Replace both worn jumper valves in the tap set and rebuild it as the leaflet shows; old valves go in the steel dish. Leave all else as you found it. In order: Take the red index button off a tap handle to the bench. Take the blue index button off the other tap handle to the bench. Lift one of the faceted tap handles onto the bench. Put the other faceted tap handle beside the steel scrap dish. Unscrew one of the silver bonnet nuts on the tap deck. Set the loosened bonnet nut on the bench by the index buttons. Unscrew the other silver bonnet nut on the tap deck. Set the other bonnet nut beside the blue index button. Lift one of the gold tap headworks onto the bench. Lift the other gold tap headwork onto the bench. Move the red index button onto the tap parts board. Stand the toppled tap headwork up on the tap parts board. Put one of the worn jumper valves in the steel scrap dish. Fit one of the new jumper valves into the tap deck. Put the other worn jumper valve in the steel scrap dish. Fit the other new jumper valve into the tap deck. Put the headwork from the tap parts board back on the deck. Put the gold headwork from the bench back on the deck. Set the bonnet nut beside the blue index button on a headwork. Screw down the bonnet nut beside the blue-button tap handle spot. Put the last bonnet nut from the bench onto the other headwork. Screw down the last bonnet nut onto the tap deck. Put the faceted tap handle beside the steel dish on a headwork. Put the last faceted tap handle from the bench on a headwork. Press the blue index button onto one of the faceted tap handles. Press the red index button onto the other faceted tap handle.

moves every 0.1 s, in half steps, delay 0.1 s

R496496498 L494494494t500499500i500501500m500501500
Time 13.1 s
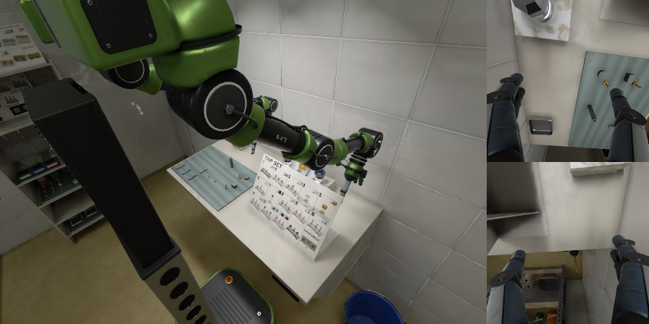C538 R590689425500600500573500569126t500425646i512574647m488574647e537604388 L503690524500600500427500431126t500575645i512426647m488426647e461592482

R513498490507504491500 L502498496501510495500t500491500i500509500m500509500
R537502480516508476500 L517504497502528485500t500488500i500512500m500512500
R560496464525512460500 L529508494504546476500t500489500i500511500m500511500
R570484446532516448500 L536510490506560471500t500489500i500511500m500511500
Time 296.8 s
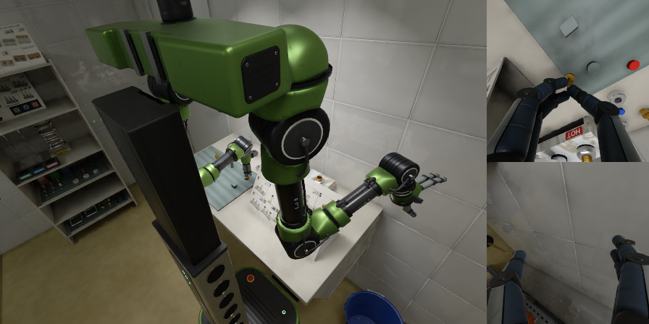C538 R635663387582550527543414529126t500425646i512574647m488574647e522652350 L482710494503600498498502600000t500507645i512492647m488497646e425650411

L598402551518502480500
L605406547515502479500
L613412542514502480500
L619416536514504480500
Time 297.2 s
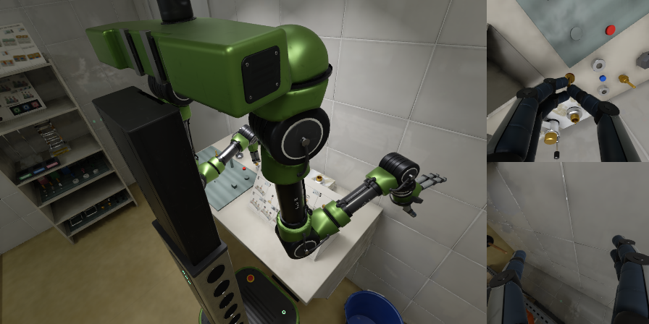C538 R635663387582550527543414529126t500425646i512574647m488574647e522652350 L496694502513599508499492600000t500507645i512492647m488497646e430652418

L626424527509504480500
L632430519508504481500
L636438509504504484500
L640446500501504486500
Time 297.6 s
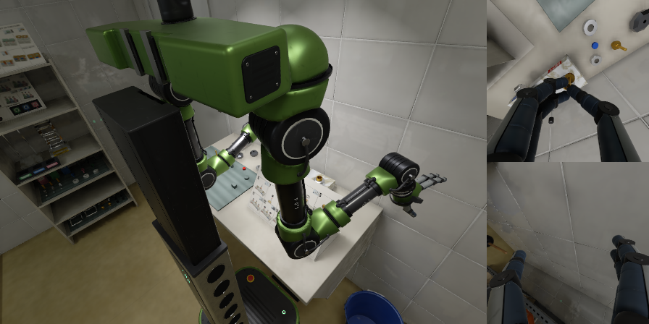C538 R635663387582550527543414529126t500425646i512574647m488574647e522652350 L513684507522597513500486599000t500507645i512492647m488497646e439653428

L642454488498504489500
L644464477495504491500
L643474463492506495500
L641486451490506499500
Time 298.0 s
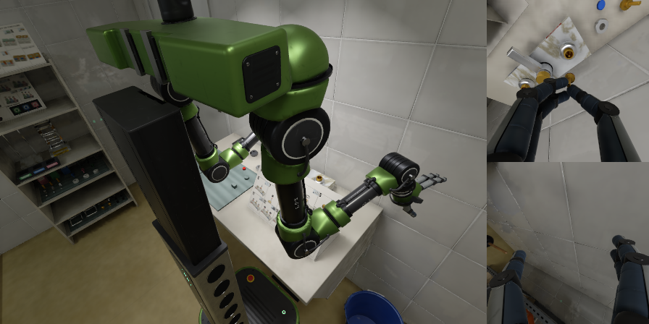C538 R635663387582550527543414529126t500425646i512574647m488574647e522652350 L538675507529595513501486599000t500507645i512492647m488497646e453651437

L635500438489504504500
L628514426489504509500
L616530414488504514500
L604546405486504520500
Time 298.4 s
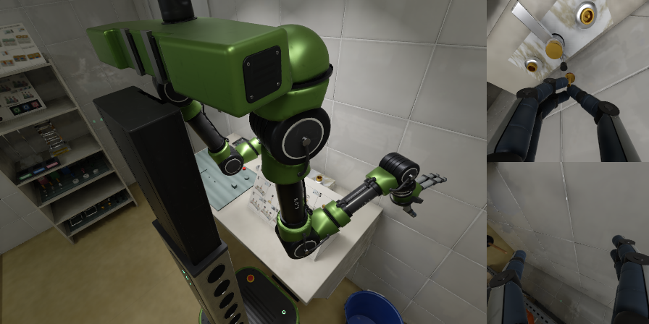C538 R635663387582550527543414529126t500425646i512574647m488574647e522652350 L560675498528596507503491600000t500507645i512492647m488497646e468647441

L582564400486502527500
L559582400486502532500
L528598411488502535500
L504606428490502534500
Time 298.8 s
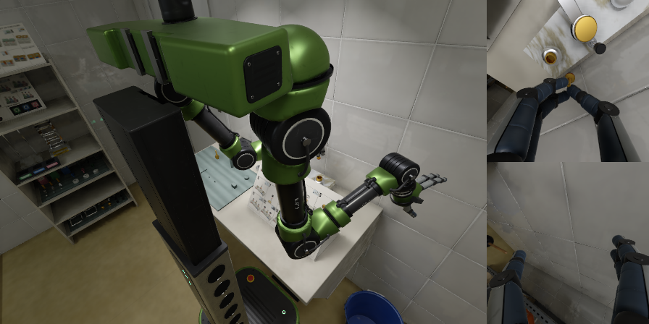C538 R635663387582550527543414529126t500425646i512574647m488574647e522652350 L574684483516599500505499600000t500507645i512492647m488497646e483641441

L491594454492500526500
L490576476
L492546491
L495524496
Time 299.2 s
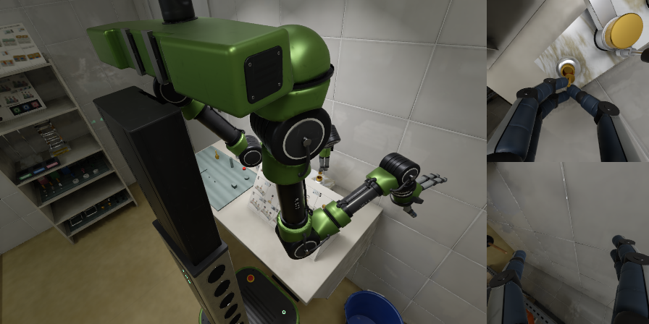C538 R635663387582550527543414529126t500425646i512574647m488574647e521652350 L575699474500600495506505600000t500507645i512492647m488497646e489637439

hold
hold
hold
hold
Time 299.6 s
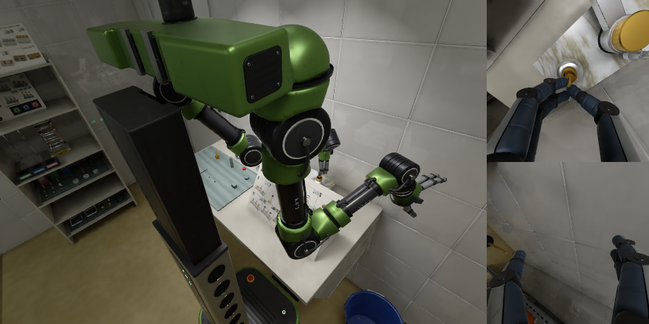C538 R635663387582550527543414529126t500425646i512574647m488574647e521652350 L575702474499600495505505600000t500507645i512492647m488497646e490637439

L496502498
L496504498
L496506498
L496506498
L497506499
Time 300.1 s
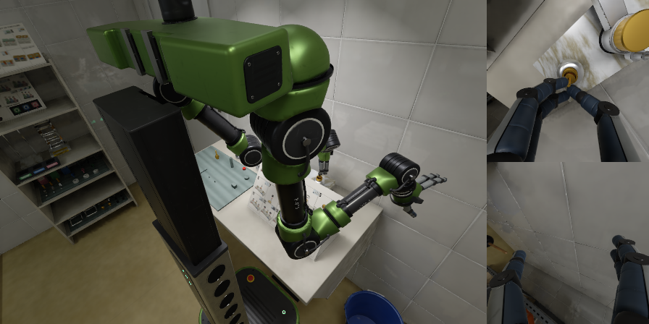C538 R635663387582550527543414529126t500425646i512574647m488574647e522652350 L575703473499600495505505600000t500507645i512492647m488497646e490637439

L497506499
hold
L496502500
hold
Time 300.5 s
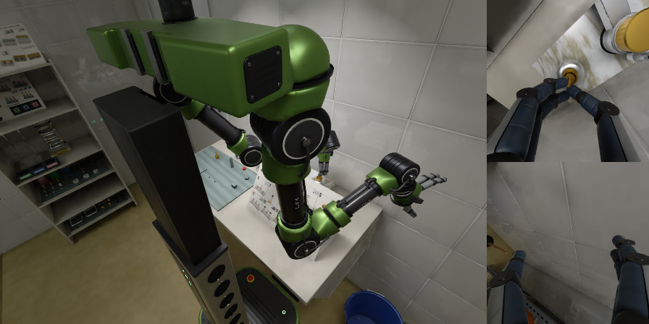C538 R635663387582550527543414529126t500425646i512574647m488574647e522652350 L575704473499600495505505600000t500507645i512492647m488497646e490637439

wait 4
L496498500
hold
hold
hold
L498508501
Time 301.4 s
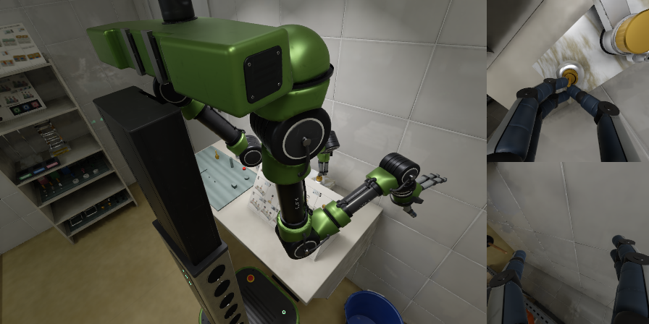C538 R635663387582550527543414529126t500425646i512574647m488574647e522652350 L574704473499600495505505600000t500507645i512492647m488497646e490637439

L497518499
L498524501
L497522499
L498514501
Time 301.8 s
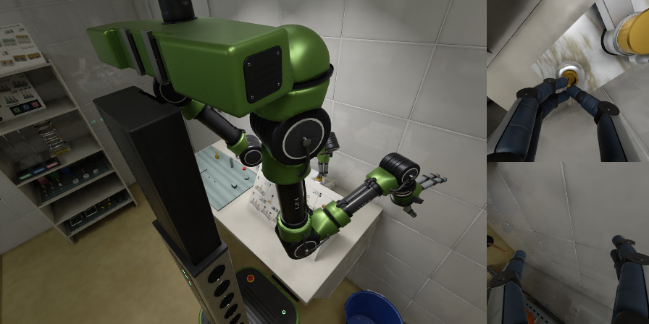C538 R635663387582550527543414529126t500425646i512574647m488574647e522652350 L574706473499600495505505600000t500507645i512492647m488497646e490637439

L497508499
hold
hold
hold
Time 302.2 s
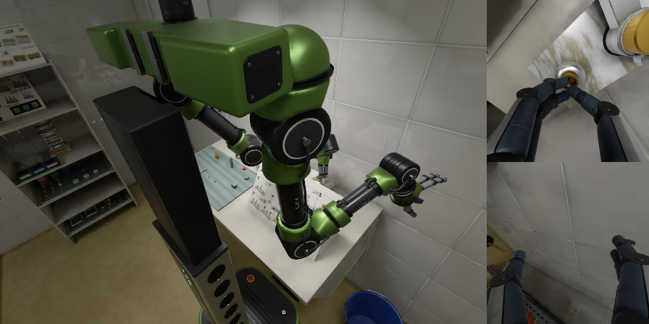C538 R635663387582550527543414529126t500425646i512574647m488574647e522652350 L574709473499600495505505600000t500507645i512492647m488497646e490636439

L496498500t500498499
L496496500t500499500i500501500m500501500
Lt500501500i500499500m500499500
Lt500502500i500498500m500498500
L498496501t500504500i500497500m500496500
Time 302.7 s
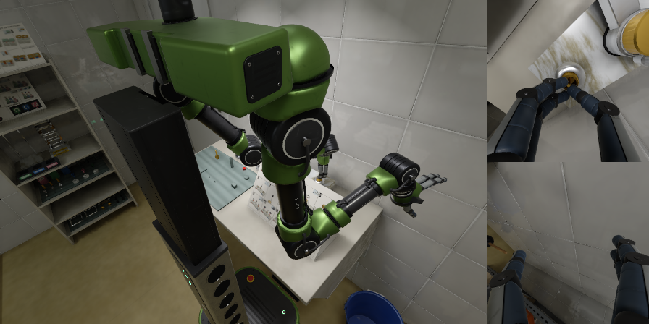C538 R635663387582550527543414529126t500425646i512574647m488574647e522652350 L574708473499600495505505600000t500508646i512491647m488496646e490636439

L498492501t500505500i500496500m500495500
L492474502t500512500i500489500m500486501
L484452508500498500500t500514500i500487500m500483501
L456434524500492500500
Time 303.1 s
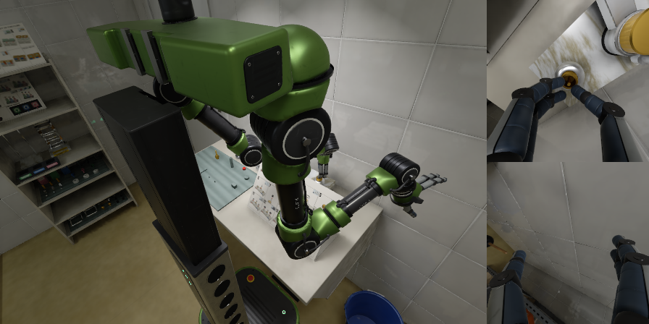C538 R635663387582550527543414529126t500425646i512574647m488574647e522652350 L574706474500600495505505600012t500516646i512485647m488488647e490637439

L425426542500488500500
L398436559499482498500
L379450570497478499500
L370466575498474501500
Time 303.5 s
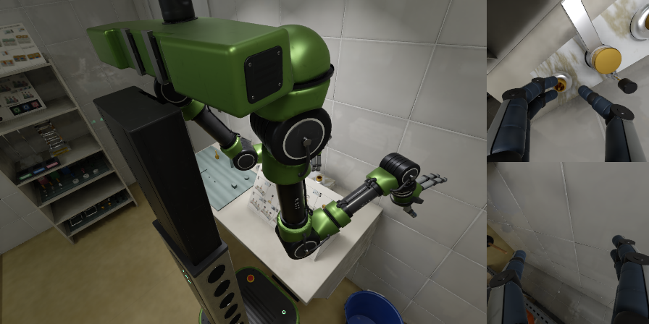C538 R635663387582550527543414529126t500425646i512574647m488574647e521652350 L564696480501600495499505600031t500525646i512476647m488477647e482641440

L366478580498470501500
L366488580498470501500
L366494580498468501500
L365498578498466501500
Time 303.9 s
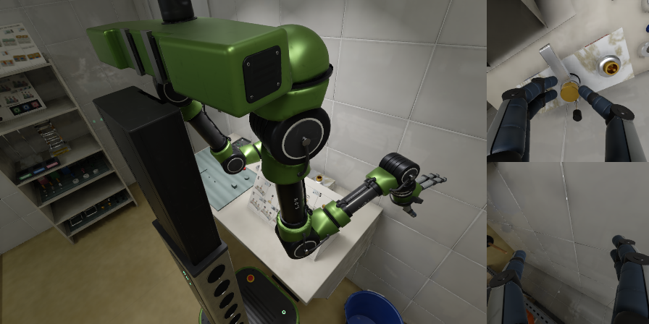C538 R635663387582550527543414529126t500425646i512574647m488574647e522652350 L543693492502600494484507598031t500525646i512476647m488477647e469646441

L365502578500466500500
L365506578501464502500
L365510578501464502500
L365510578500462500500
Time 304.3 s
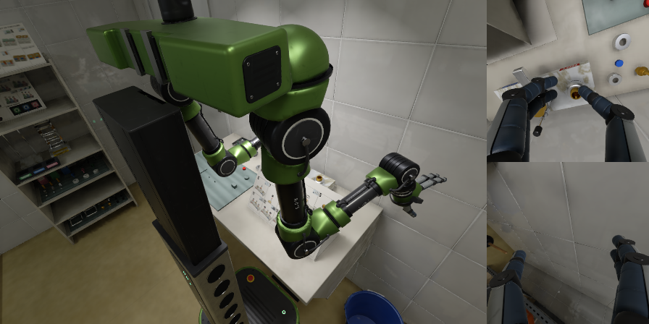C538 R635663387582550527543414529126t500425646i512574647m488574647e522652350 L523693505503600494466507594031t500525646i512476647m488477647e459649442

L365514578500462500500
L365514578500460500500
L367516577498460501500
L367518577498460501500
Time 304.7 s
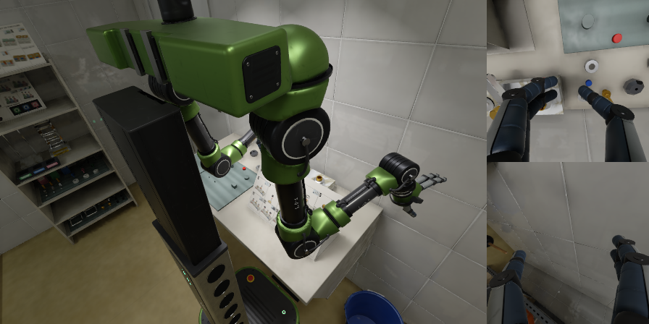C538 R635663387582550527543414529126t500425646i512574647m488574647e522652350 L502695517505600494447508585031t500525646i512476647m488477647e452650442

L367520577500460500500
L367520577501460502500
L367520577501462502500
L367522577500462500500
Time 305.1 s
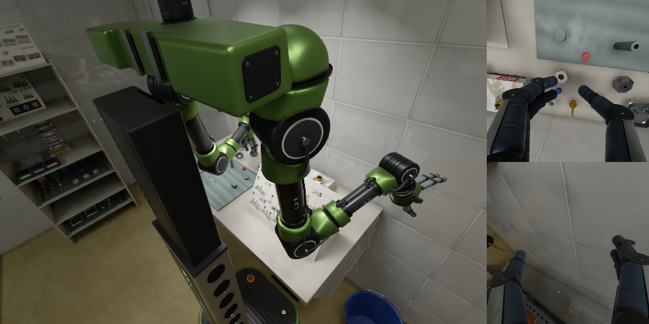C538 R635663387582550527543414529126t500425646i512574647m488574647e522652350 L482699529506600494430509571031t500525646i512476647m488477647e449650445

L367522577500462500500
L367524577500464500500
L367524577501466502500
L367526577501466502500
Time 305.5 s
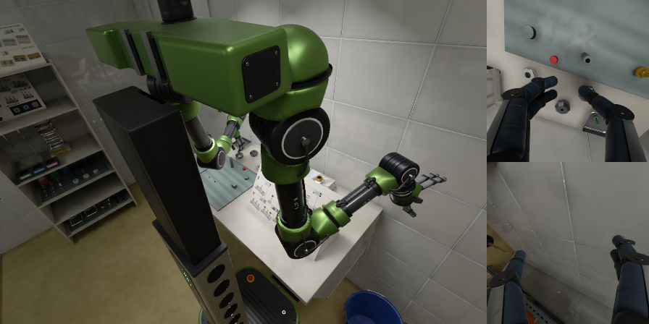C538 R635663387582550527543414529126t500425646i512574647m488574647e522652350 L462702541508600494418510556031t500525646i512476647m488477647e447649451

L369526576500468500500
L369526576502468499500
L370526575502470499500
L381524569503474501500
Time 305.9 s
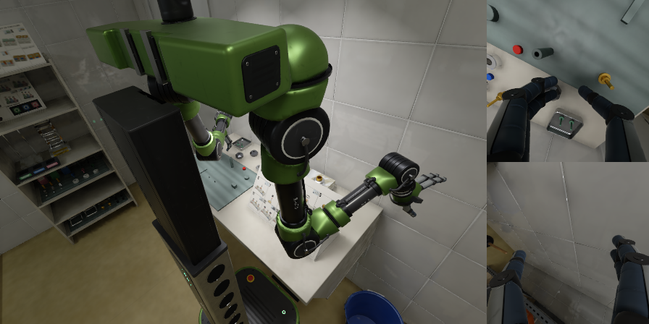C538 R635663387582550527543414529126t500425646i512574647m488574647e522652350 L442707554509599496409510541031t500525646i512476647m488477647e443646462

L398522559501478502500
L430514539
hold
hold
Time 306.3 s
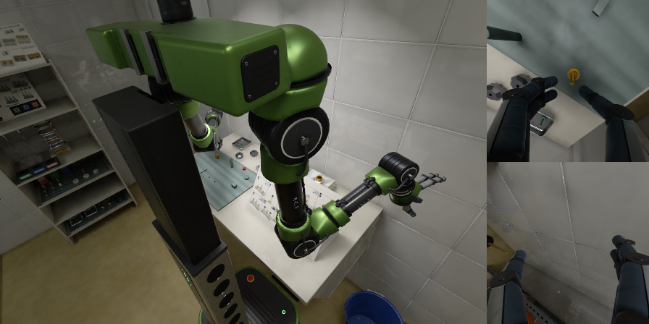C538 R635662388582550527543414529126t500425646i512574647m488574647e522652350 L427710563510599497405510531031t500525646i512476647m488477647e439641473

L495498499
hold
hold
hold
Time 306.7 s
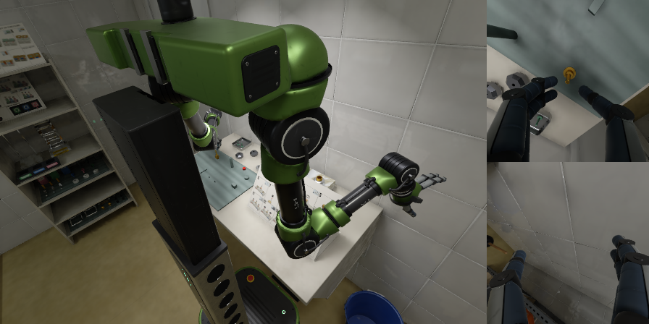C538 R635663387582550527543414529126t500425646i512574647m488574647e522652350 L426710563509600497405510530031t500525646i512476647m488477647e438640474

hold
L501498497
L502498496
hold
L502498496
hold
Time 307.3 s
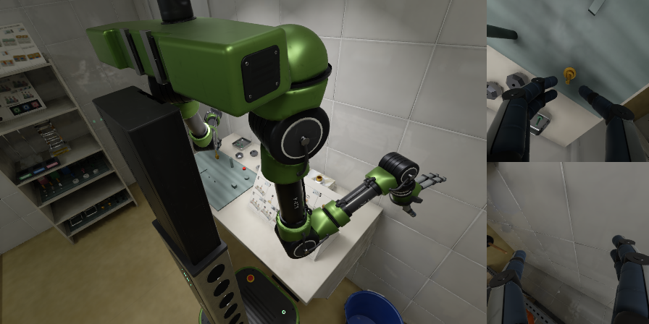C538 R635662387582550527543414529126t500425646i512574647m488574647e522652350 L426710563509600497405510530031t500525646i512476647m488477647e438640474

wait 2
L500518496500498500500
L499538494
L497562495
L498572497
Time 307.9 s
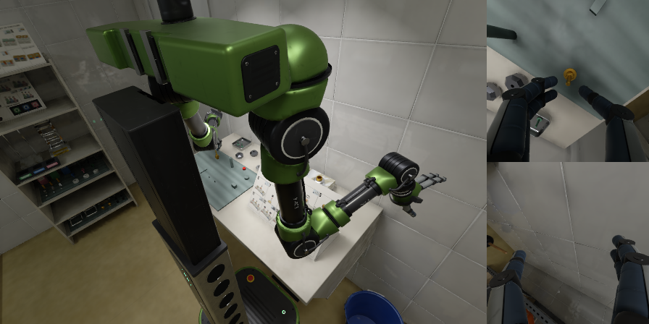C538 R635662387582550527543414529126t500425646i512574647m488574647e522652350 L426713563509600497405510530031t500525646i512476647m488477647e438640474

L498568497
L501552497502500499500
L501532497
hold
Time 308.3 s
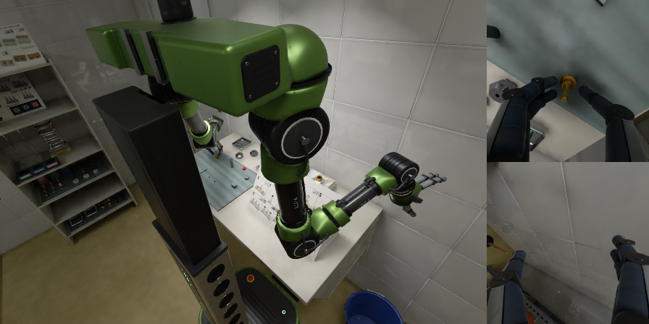C538 R635662388582550527543414529126t500425646i512574647m488574647e522652350 L426723563509600497405510529031t500525646i512476647m488477647e438639477

hold
hold
hold
Lt500495500i500506500m500506500
hold
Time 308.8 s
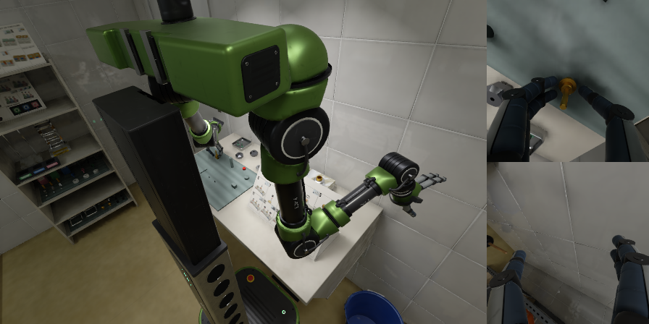C538 R635662387582550527543414529126t500425646i512574647m488574647e522652350 L426725563509600497405510529031t500525646i512476647m488477647e438638478

Lt500495500i500507500m500506500
Lt500495500i500507499m500506499
Lt500495500i500507500m500506500
Lt500495500i500506500m500506500
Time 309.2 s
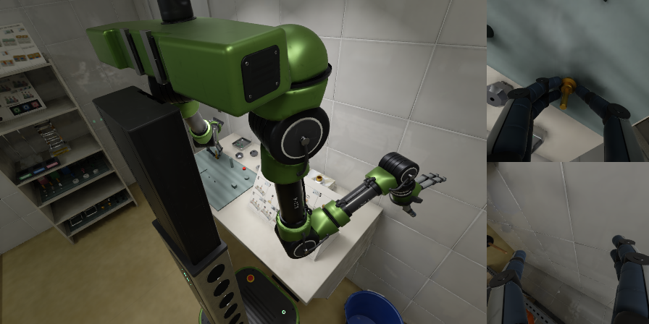C538 R635662387582550527543414529126t500425646i512574647m488574647e522652350 L426725563509600497405510529019t500519646i512483647m488483647e438638478

Lt500494500i500502500m500505500
Lt500494500i500500499
Lt500497498i500505498m500504498
Lt500493496i500509497m500508497
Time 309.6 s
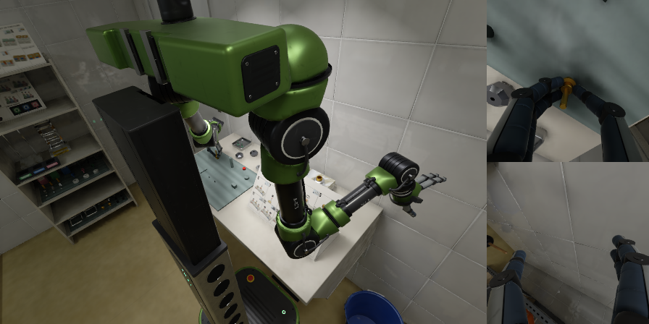C538 R635662387582550527543414529126t500425646i512574647m488574647e522652350 L426725563509600497405510529011t500514646i512486647m488486648e438638478

Lt500489494i500512496m500512495
Lt500491496i500508497m500509496
Li500506498
Lt500492497m500509496
hold
